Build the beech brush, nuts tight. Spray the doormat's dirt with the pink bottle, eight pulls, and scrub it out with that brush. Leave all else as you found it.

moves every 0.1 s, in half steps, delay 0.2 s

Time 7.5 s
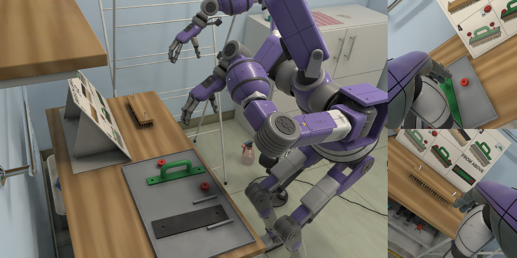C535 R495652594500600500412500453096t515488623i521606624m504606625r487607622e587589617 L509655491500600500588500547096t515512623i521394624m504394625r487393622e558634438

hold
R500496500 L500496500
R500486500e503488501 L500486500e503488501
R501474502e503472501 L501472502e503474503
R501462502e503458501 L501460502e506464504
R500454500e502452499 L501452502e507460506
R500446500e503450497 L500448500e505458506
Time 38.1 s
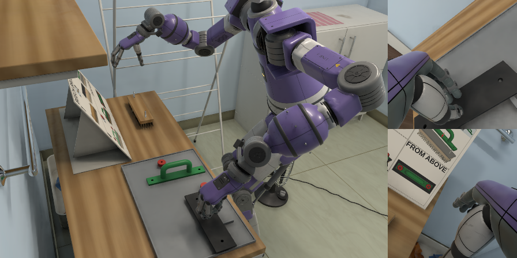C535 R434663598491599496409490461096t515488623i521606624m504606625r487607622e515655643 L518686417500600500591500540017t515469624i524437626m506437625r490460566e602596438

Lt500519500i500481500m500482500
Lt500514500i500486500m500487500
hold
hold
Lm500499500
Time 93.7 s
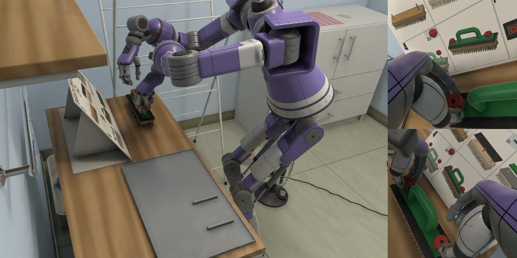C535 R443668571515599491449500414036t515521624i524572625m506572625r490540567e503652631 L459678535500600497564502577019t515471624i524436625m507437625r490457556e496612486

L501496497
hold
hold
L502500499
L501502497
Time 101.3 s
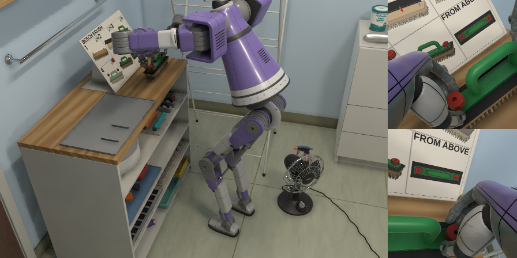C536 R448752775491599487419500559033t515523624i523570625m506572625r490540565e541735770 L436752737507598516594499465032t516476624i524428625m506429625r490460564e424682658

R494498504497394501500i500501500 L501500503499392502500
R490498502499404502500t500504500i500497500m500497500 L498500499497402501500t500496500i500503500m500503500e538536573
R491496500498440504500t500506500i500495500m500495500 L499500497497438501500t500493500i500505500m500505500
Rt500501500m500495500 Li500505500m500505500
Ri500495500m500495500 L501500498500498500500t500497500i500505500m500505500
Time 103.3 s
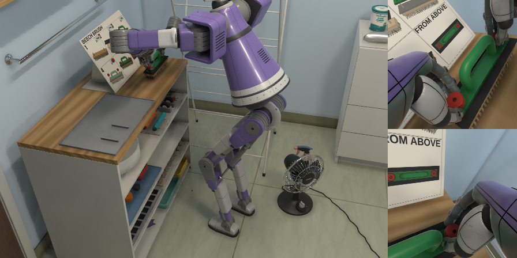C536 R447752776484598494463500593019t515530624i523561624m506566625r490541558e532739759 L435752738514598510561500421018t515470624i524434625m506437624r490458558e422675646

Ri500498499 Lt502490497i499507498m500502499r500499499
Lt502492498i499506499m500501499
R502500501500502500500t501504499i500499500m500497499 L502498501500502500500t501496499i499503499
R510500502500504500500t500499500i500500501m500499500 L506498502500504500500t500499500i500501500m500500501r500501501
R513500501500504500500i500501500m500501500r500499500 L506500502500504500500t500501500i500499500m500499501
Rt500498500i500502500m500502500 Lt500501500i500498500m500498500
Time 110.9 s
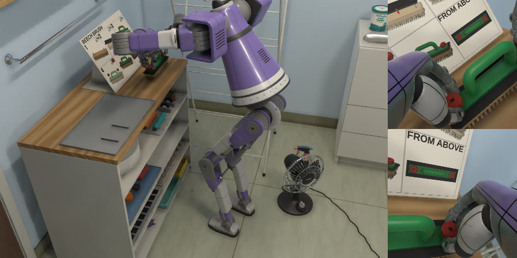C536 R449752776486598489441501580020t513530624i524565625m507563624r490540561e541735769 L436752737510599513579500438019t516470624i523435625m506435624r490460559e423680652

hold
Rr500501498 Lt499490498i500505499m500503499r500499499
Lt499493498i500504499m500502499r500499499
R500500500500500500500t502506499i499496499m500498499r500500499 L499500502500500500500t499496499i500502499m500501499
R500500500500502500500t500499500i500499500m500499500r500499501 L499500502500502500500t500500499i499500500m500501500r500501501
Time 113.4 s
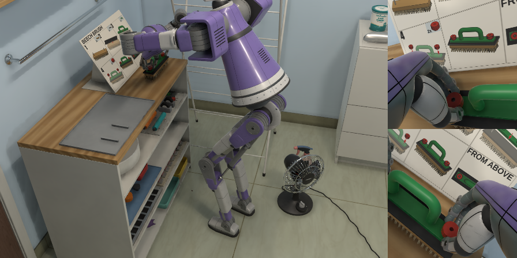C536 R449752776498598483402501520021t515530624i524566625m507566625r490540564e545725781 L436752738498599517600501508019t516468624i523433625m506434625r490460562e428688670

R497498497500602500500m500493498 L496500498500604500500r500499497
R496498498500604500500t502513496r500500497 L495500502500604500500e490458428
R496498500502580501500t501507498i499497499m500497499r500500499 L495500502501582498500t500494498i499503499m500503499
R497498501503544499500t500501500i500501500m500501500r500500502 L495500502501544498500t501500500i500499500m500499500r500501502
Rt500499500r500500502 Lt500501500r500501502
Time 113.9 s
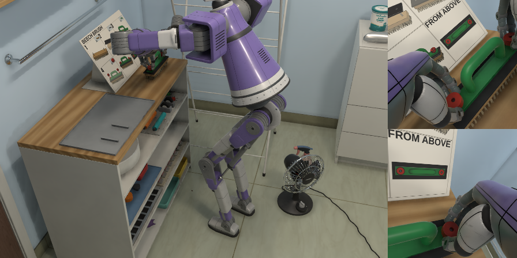C536 R449752776484598492456500590020t515531624i524565625m506565625r490540560e538736767 L436752738512599511568500426019t515469624i524435625m506435624r490459558e422678649

R500500500500500500500t500499500i500502500m500502500 Lt500501500i500498500m500498500
R501500498500474500500t500499500i500502500m500503500 L503500499500476500500t499502500i500498500m500498500
R501500498501436498500t500498500i500503500m500503500 L506500496500436500500t500503500i500497500m500497500e503528529
R502500501501408498500t500493500i500505500m500505500r500500502 L508500497502406501500t499506500i500496500m500496500r500500502
R501500503498398499500i500503500m500505500r500500503 L506500501502398501500t499506500i499496500r500500504e512540577
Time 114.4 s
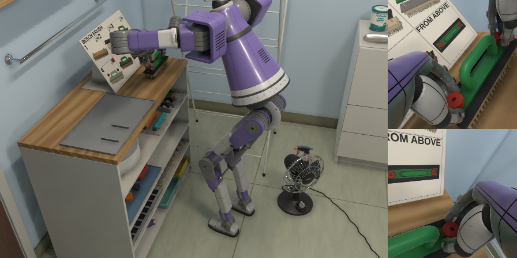C536 R449752776486599491447500585026t514528624i524568625m506569625r490540562e538736767 L436752737512599512574499433026t516472624i524430625m506432624r490460560e422678648

R500500504497394501500i500502500m500503500r500500503 L506500502500396500500r500500505
R498500504497396501500t501498500m500501500r500500502 L503500503499396502500t500503500i500499500m500499500r500500504e530538598
R496498505497396501500m500499500 L503500503499394502500i500501500m500499501
R492498503497396501500r500500501 L499500502499396502500e540540583
R493498501497418501500t500505500i500495500m500495500 L501502498498420499500t500495500i500505500m500504500r500500501
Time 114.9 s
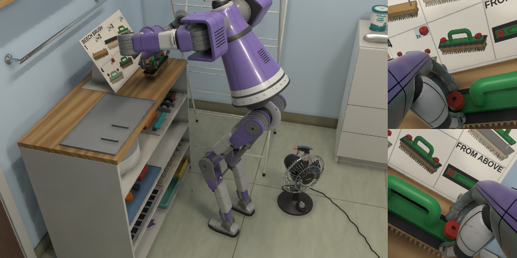C536 R449752776500599484400501509036t515522624i524572625m506573625r490540565e545724782 L436752738497598518598500519035t515478624i524427625m506428625r490460565e428689670

R494496499498458504500i500490500m500490500 L500500500497458501500t500490500i500510500m500505500
Ri500496500m500495500 Li500504500m500505500
R500498500500502500500t500504500i499495500m500495500 L500500500500500500500t500497500i500505500m500504500
R502500501498524499500t500504500m500499500 L500500500500524500500t500504500i499500500m500505500
R504500500500562500500t500504500m500499500e534526486 L500500500500564500500t500498500i500502500m500501500e473472458
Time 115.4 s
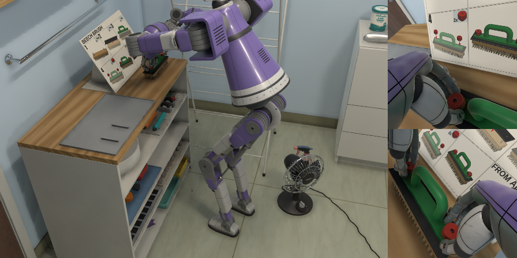C536 R448752776505599484404500473024t515527624i524565625m506566626r490540566e540720785 L436752738491598515585500553023t515472624i524433625m506433625r490460566e433693677

R509502500500592500500t500503499i500499499m500498499 L501500498500592500500t500492498i499504499m500502499r500500498
R507500494500602500500t501508498i500497499m500495498r500500498 L502498496500602500500t501486497i499506498m500503498r500500497e462456416
R502500494500602500500t502513496i499495498m500491496r500500497 L499498497501602498500t501487496i499508498m500504498
R500500496502602501500 L496498498501602498500r500500497e475460406
R500500496502602501500t503514496i499495498m499491497r500500497 L494498499501602498500t501488497i499510498m500504499r500500497
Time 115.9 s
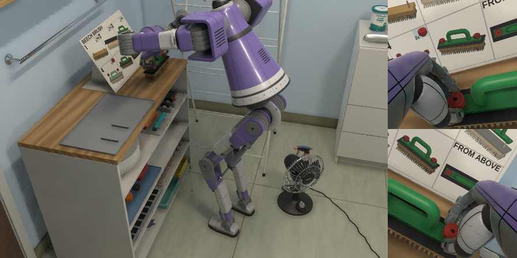C536 R449752776494598484407501537021t514529624i524563625m506566625r490540565e546727780 L436752737501599517599500489020t515470624i523433626m506436624r490460564e426687665

R497498497500602500500i499495499r500500497 L493498501501602498500t501489497i499510497e490456428
R496498498500582500500t501507499i500497500m500496499r500500499 L494498504503582499500t500494499i499505499m500502500r500500499
R496498498501544498500t499500500i500499500m501500500r500500502 L496498505503542499500t500499500i500499500m500499500r500500502
R500500500t500499500i500501500m501501500 Lt501500500i500498500m500498500
R500500500501500498500t500498500i500502500m500502500 Lt500501500i500497500m500497500
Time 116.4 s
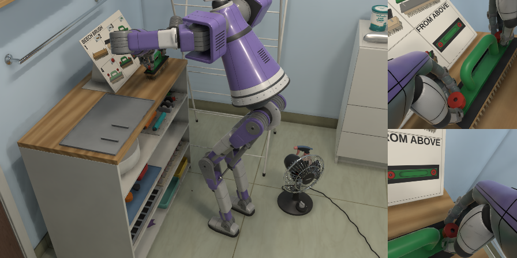C536 R449752776483598493465500594021t514528624i524563625m506566625r490540562e534736765 L436752737514599510559500419020t515471624i524434626m506437624r490460561e422676646

R500500500501474498500t501498500i500503500m500502500 L501500498500476500500t501501500i500497500m500497500
R501500498500436500500t500497500i500503500m500503500 L504500495500436500500t501502499i500497500m500497500e503528529
R503500499500408500500t501495500i500506500m500505499r500500501 L508500497500406500500t500505500i500496500m500495501r500500501
R503500503500398500500i500506500r500500502 L508498501499398502500t500506500m500495501r500500502e512536579
R500498504499394502500t501497500 L506500502499394502500i500499500r500500502e520538594
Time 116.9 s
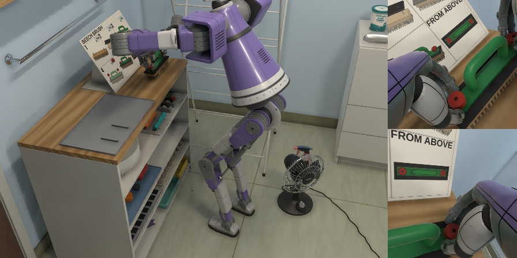C536 R449752776487599490441500580028t514525624i524566625m507569626r490540563e538735768 L436752737511598514579499439026t516473624i524430626m506433624r490460563e422679648

R498500506497396501500m500501500 L503502503499394502500m500498500r500500502
R496500505497394501500r500500501 L501502503499394502500e536544592
R492498503497394501500 L499500502499394502500m500499500
R491496500497418501500t500505500i500495500m500495500 L498500499499418502500t500496500i500506500m500505500
R494498499497460501500i500490500m500490500 L501502498497460501500m500505500
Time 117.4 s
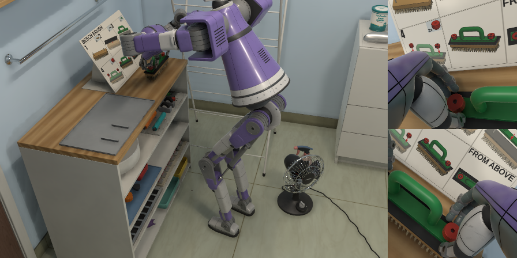C536 R449752776503599484401501489036t515522624i524572625m507573625r490540566e543721784 L436752738494598517593500537035t515478624i524428626m506428625r490460566e430691674

R498500499499490502500i500496500 Lt500496500i500506500m500505500
R501500498499502502500t500499500i500495500m500496500 L500500500500502500500t500502500i500506500m500505500
R503500499500526500500t500502500i500499500m500501500 L500500500500526500500t500501500i500501500m500501500e487484486
R507502499501564498500t501507498i500497499m500499499r500500499 L500500500500564500500t500495499i500503499m500502499
R510500498500590500500t501510498i499496499m500497499r500500497e540536478 L501498498500590500500t500488498i499505498m500503498r500500497e463458434
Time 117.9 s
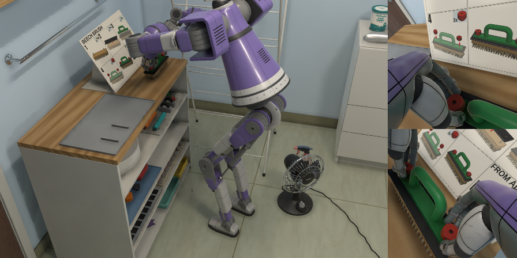C536 R448752776504598483403500474025t515525624i524564625m507564625r490540566e540720785 L436752738491598515586500551025t515476624i524436626m506435625r490460566e433694677

R506498496500600500500t501509498m499495499 L500498496500600500500t501485497i499507498m500506498
R502500496500604500500t501509498i499495499m499495498r500500497 L497498497500604500500r500500497e468456408
R499500497502604501500t502510498m499494498r500500497 L497500497501604498500t500488497i499509498m500505499r500500497
R499500497502604501500t502512497i499495498 L496500498501604498500e482460410
R496500498500604500500m500495498r500500497 L493500501501604498500i499510497r500500497
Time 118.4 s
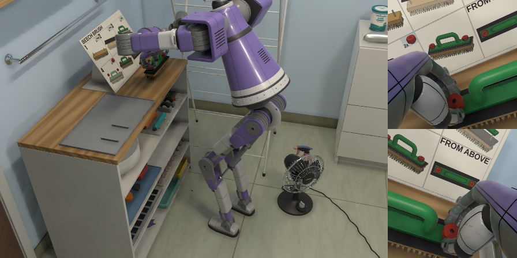C536 R449752776491598485416501553020t514528624i523563625m506564625r490541562e546728779 L436752738504599516596501472019t516471624i524436625m506437624r490460563e425685661

R496498500500580500500t502513497i499494498m500494498r500501497 L493498501501580498500t499488497r500499497
R497498501503542499500 L495498502503542499500
Rr500501497
R502500501501502498500 Lr500499498
R500498500
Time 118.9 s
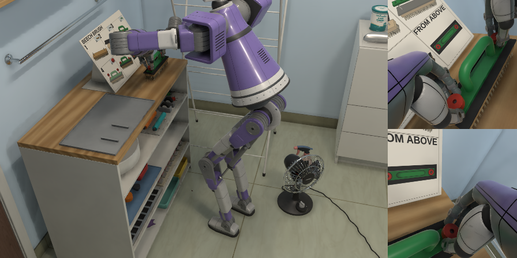C536 R448752776483598494465500594020t514528624i523562625m506563625r490542558e534736766 L435752738514598511559500419019t516472624i525437625m506438624r490459558e422677645

Rr500501499
Lr500499499
Rt502512497 Lt500489497i498508498
Rt501506499i500497500m500498500 Lt500495499i499503499m500502499
R500500500t500499500i500501500m500501500r500499500 L498500499500502500500t500501500i500499500m500499500r500501501
Rt500499500
R500500500500498500500t500498500i500502500m500502500 L501500498498498499500t500502500i500499500m500498500
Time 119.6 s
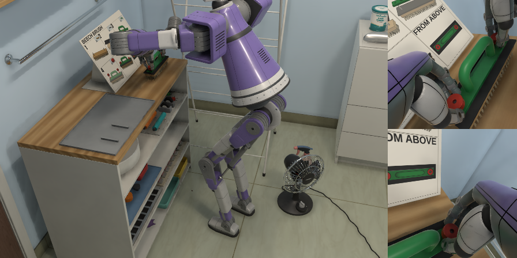C536 R448752776484599494465500594020t514528624i524563625m506564625r490543556e533736766 L435752738514598511559500420020t516472624i524436626m506437625r490457556e422677645

R503500499500470500500t500498500i500502500m500502500 L503500497498468499500t500502500i500498500m500498500e502508516
R503500499500430500500t500496500i500504500m500504500 L506502496499430502500t500504500i500496500m500496500
R504500502500404500500t500495500i500507500m500506500r500499505 L509500500499404502500t499505500i500492499m500493500r500501504e507536564
R501500503498396499500t501496500r500498506 L508500501500396500500i499494500r500501505e514540584
R498500504497394501500t501498500i500504500r500498506 L506500502502396501500m500496501r500501506e522540595
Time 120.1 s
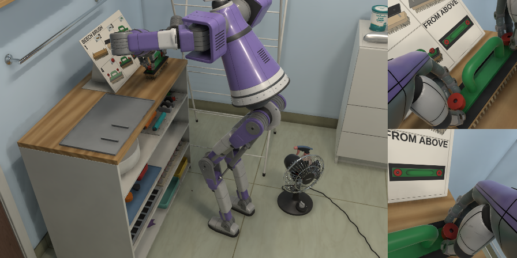C536 R449752776487599490438500578028t514524624i524567625m506568625r490542556e542732773 L436752737510599514582500442028t516476624i525432626m507433625r490458557e423681652

R496498505497394501500r500500506 L504502502499394502500r500501505
R496498505499394502500 L503500503499394502500e538544593
R492498503499398502500t500502500m501499500 L501500503497396501500t500498500i500502500m500501500r500500503
R492498503497426503500t500505500i500494500m501495500 L500500500497426501500t500495500i500506500m500506500
R494498499497468501500i500491500r500500501 Lt500493500
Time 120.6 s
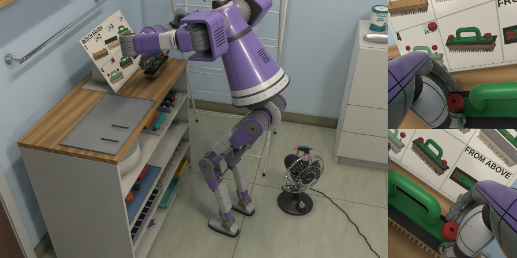C536 R449752776500599484400501505036t515521624i524572625m506572625r490540565e545722784 L436752738496598518597500523036t515479624i524427626m507428626r490460565e428690670

Rt500505500i500496500m500495500 Lt500496500i500506500m500505500
R501498498500504500500t500504500i500496500m500495500 L500500500500502500500t500496500i500506500m500505500
R504500500500532500500t500501500i499500500m500499500 L500500500500532500500t500498499i500502499m500502499r500500499e486482481
R506502501500570500500t501505499i499497500m500498499r500500499e542526488 L500500500500570500500t500494498i499503498m500503498r500500498
R510502498500594500500t501511497i499495498m499497498r500500497 L501500498500594500500t501489497i499504498m500504498r500500497
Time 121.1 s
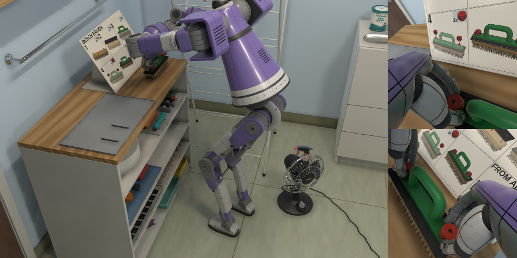C536 R448752776505599484404500473024t515526624i524565625m507566625r490540566e540719786 L436752738491599514585500552023t515474624i524435626m507435626r490460566e433694677

R506500496500604500500t502513497i499493498m499495498 L501500498500604500500t500488497i499505499m500505498r500500497e463458414
R502498496502604501500t502513497i499492498m500493498r500500497 L499498497501604498500i499506499m499506498r500500497
R499498497502604501500r500500497 L497498497501604498500i499507498r500500497e476458405
R499500497502604501500 L496498498501604498500t499489497m500507498r500500497
R498500499500604500500t502511497r500500498 L493498501501602498500t499490497i500506498m500505498e491458431
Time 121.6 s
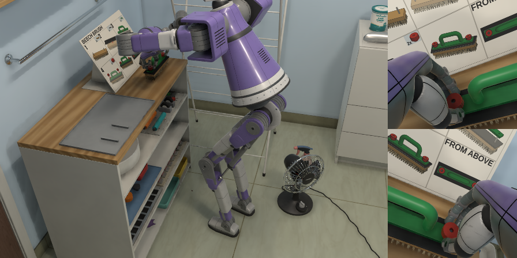C536 R449752776492599485412501548020t514529624i523564625m506564625r490540563e546727780 L436752738504599516597500477020t516471624i523435625m506436625r490460563e425685660

R497498501500576500500t501505499i500497499m500498499r500501500 L492498503503574499500t500495499i500503499m500502499r500499500
R497498501503538499500t500501500i500501500m500501500r500500501 L495498502503536499500t501500500i500499500m500499500r500500502
R499500502t500499500i500502500m500502500r500500502 Lt500501500i499498500m500499500
R502500501501498498500t500499500i500502500m500502500 L499498502500498500500t500502500i499498500m500498500
R502500501500468500500t500498500i500502500m500503500 L503500499500468500500t500502500i500498500m500498500e501512513
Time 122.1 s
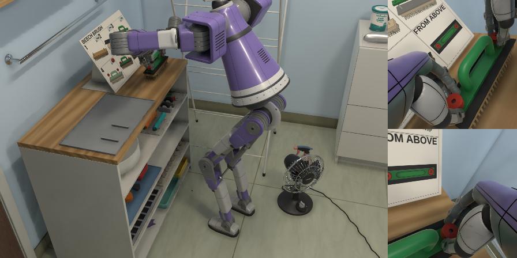C536 R448752776483598494466500594022t514527624i524564625m507564625r490541561e534735767 L435752738514599510559500419022t517472624i524435625m506435625r490459561e422677645

R501500498500428500500t500497500i500504500m500504500 L506500496500430500500t500504500i500496500m500496500
R503500499500404500500t501495500i500507500m500506500r500500502 L507500499500404500500t499505500i500495500m500495500r500500502e508538562
R501500503498396499500 L506500501500396500500i500496500m500495500r500500503
R498500504498394499500i500503500r500500503 L506500502499394502500r500500503e522542595
R498498506497396501500 L503502503499394502500r500500502e530540598
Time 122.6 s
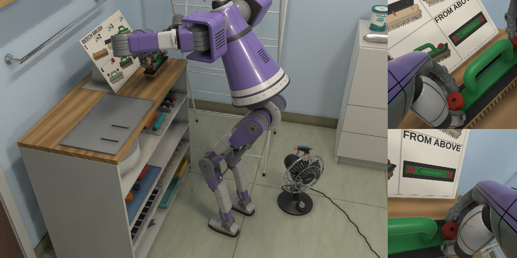C536 R449752776488599489431500572030t514524624i524569625m507569625r490541563e542731774 L436752737509598515586499449030t516476624i523430625m506431625r490460562e423681652

R497498503497396501500 L501500503499396502500
R492498503497396501500t500502500i500499500m500499500 L499500502499396502500t499499500r500500501e540542583
R491496500498426504500t500506500i500495500m500494500 L500500500499426502500t499494500i500506500m500506500
Rm500490500 Lt499493501i500507501m500507501
Rt500505500i500495500m500496500 Lt500496500i500501500m500501500
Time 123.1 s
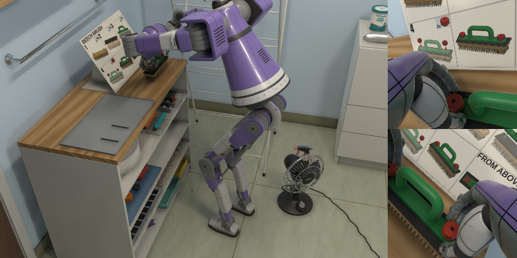C536 R449752776504599484401502487035t515522624i524572625m507572625r490541566e543719786 L436752738493598516592500540035t516478624i523428625m506428625r490460565e430692674

R500500500498504499500t500504500i500495500m500496500 L501500498500502500500t500499500i500501500m500501500
R504502502498532499500t501499500i500495500m499500500 L500500500498532499500i500502500m500502500
R506502501500570500500t501504499i500499499m499497499 L500500500498570499500t500494499i500505499m500504499r500500499e472470453
R508500497502596501500t501510497i499498498m499495498r500500497e540534478 L501500498500596500500t501489497i500507498m500506498r500500497
R506498496500602500500t502515496i499496498m500493498 L500500496500602500500t501486496i499507498m500506497
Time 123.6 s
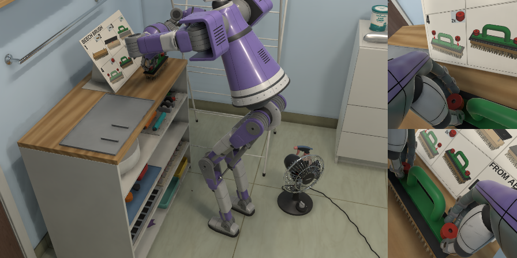C536 R448752776504598483402500480023t515527625i524565626m507565625r490541566e542719787 L436752738492598515589500546025t515473624i523433625m506433625r490460566e431693676

R502500494500604500500t502513497i499495499r500500497 L497500497501604498500r500500497e469458406
R500500496502604501500i499494499m500493498r500500497 L496498498501604498500t500489497r500500497
R497498497502602501500 L496498500501602498500m500505499e485458415
R496498500500600500500t502511497i499495499m500494498r500500498 L495500502501600498500t500490498r500500498
R497500501500574500500t501505499i500498500m500498499r500501500 L494498504503574499500t500496499i500503499m500502499r500499500
